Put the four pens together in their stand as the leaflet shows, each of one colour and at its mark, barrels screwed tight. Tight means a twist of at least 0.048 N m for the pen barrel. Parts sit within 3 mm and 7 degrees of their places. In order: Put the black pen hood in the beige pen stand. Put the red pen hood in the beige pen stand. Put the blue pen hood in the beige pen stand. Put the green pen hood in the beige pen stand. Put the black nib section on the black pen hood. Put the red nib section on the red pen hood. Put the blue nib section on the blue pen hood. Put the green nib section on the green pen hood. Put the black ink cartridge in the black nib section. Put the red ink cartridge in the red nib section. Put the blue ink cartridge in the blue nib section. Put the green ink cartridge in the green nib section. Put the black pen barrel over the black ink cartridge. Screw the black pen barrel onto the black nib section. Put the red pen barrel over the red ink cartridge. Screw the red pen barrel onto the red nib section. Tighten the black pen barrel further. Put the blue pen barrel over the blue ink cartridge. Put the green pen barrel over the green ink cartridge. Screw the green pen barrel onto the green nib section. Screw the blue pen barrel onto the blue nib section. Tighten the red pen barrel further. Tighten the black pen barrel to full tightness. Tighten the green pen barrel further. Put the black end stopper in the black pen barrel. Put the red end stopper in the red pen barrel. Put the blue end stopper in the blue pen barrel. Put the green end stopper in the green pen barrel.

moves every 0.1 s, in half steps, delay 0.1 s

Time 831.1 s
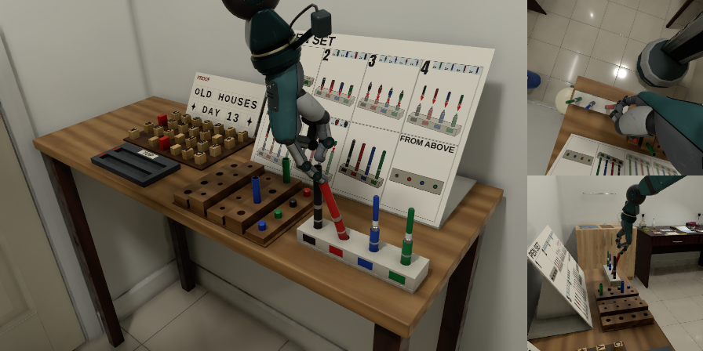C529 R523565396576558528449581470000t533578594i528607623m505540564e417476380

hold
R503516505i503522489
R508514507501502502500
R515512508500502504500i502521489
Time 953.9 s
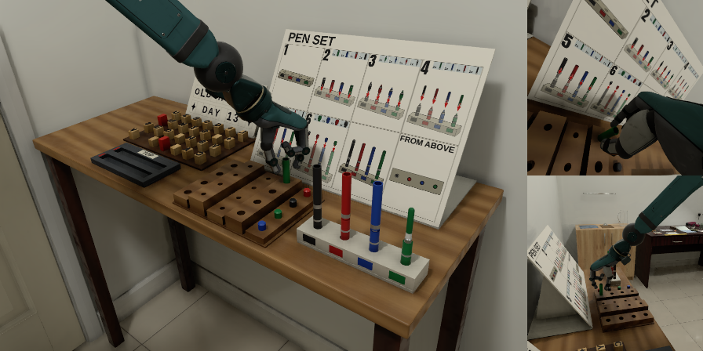C529 R506595436500600500592500539014t515526625i515567626m506544574e420484396

Rt500505500i500493500
hold
Rt500505500i501493500
Rt500505500i501493500
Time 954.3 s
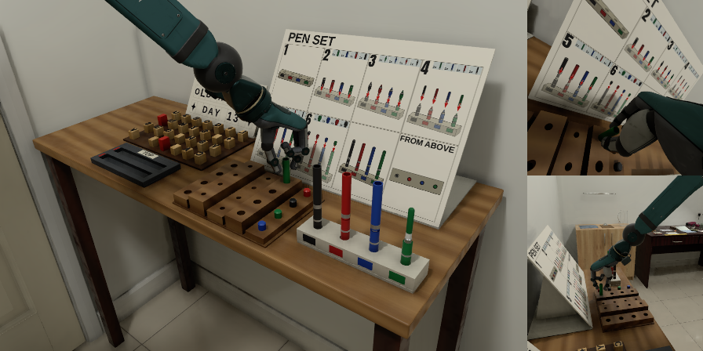C529 R506596436500600500592500539007t515531625i515561626m506544574e420484396

Rt500505500i501493500
Rt500505500i501492499
Rt500504498i501493497m500500499
Rt501510497i502490496m500500497
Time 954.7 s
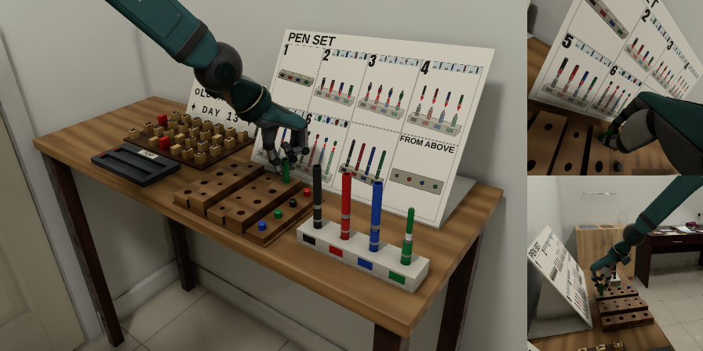C529 R506595436500600500592500539002t515533625i516557627m506544574e420484396

Rt501515494i502487494
Rt502514495m500500497
Rt502515495i502486495m500500497
Rt502514496m500500497
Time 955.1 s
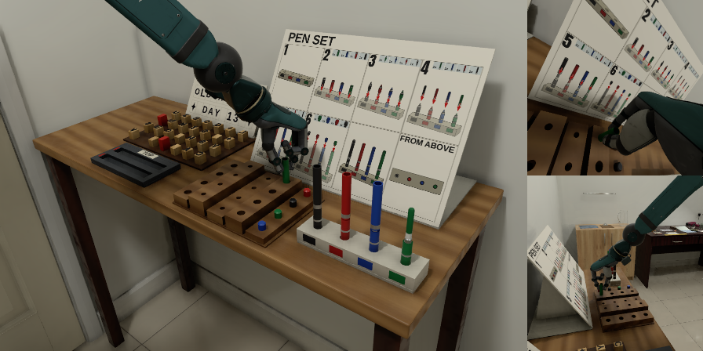C529 R506596436500600500592500539001t515534624i516556625m506544571e420484396

Rm500500497
hold
R499498498m500500497
R499494498
R500490500m500500497
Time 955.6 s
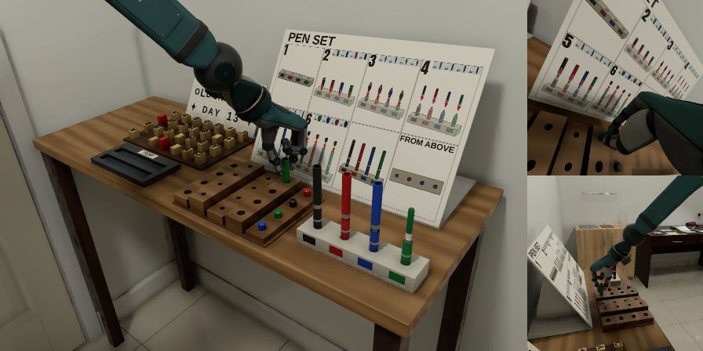C529 R506595436500600500592500539001t515534624i516556626m506544567e420484396

R500486500
R500482500m500501497
R500478500
R500474500
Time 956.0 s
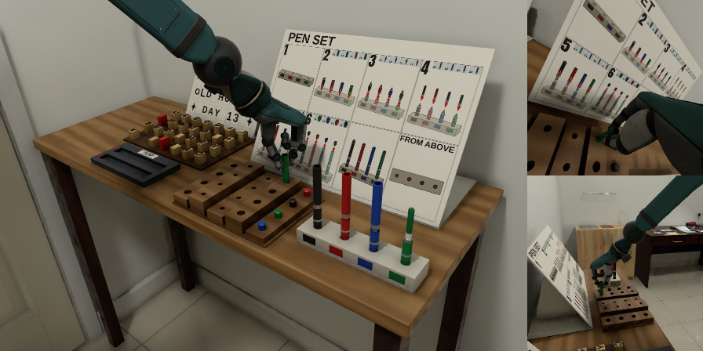C529 R506593436500600500592500539001t515534624i516556626m506544564e419482395

R500472500
R500468500
R502466499
R502466499
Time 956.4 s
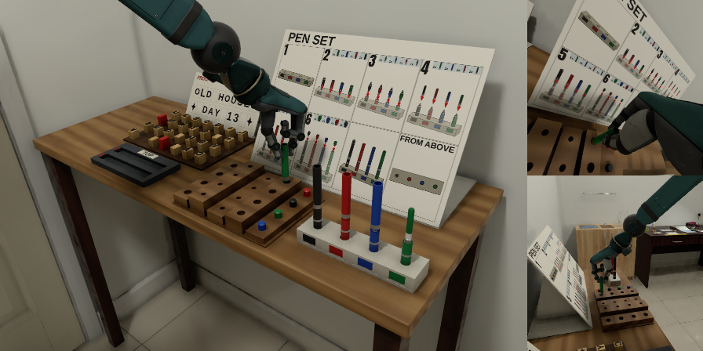C529 R506587436500600500592500539002t515534624i516556626m506545563e417480394

R502464499
R500456500
R499446498
R501434497
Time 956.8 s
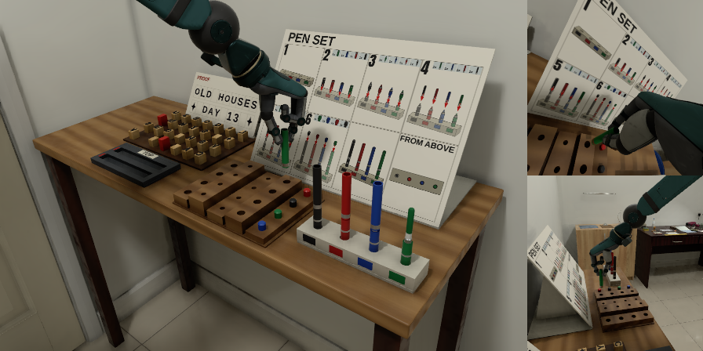C529 R506579436500600500592500539002t515534624i516556626m506545563e414477393

R507424492500502500500
R519420475500506500500
R531424454500510500500
R543450432500514500500
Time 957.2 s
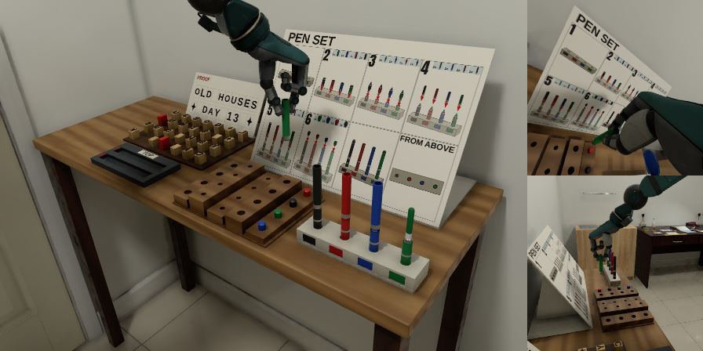C529 R508564434500600500593500537002t515534624i516556626m506545563e409472390

R550480416499516503500
R556498408499518503500
R558502405500518500500
R558502405499518498500
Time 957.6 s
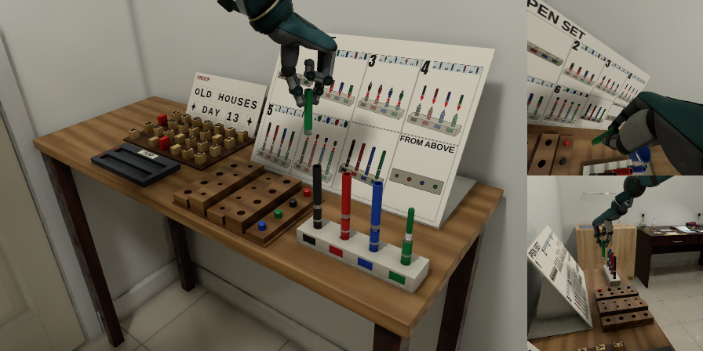C529 R517558418499600500596501527002t515534624i516556626m506545563e412473385

R559502407499518498500
R559502407500516500500
R558500405499516498500
R556500406499516498500
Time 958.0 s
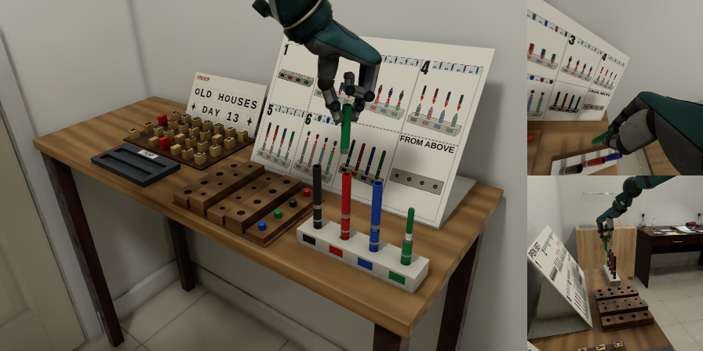C529 R531558397499600500599501513002t515534624i516556626m506545563e421479378

R556500410499514498500
R553504421500512500500
R545508436500510500500
R531518454499508498500
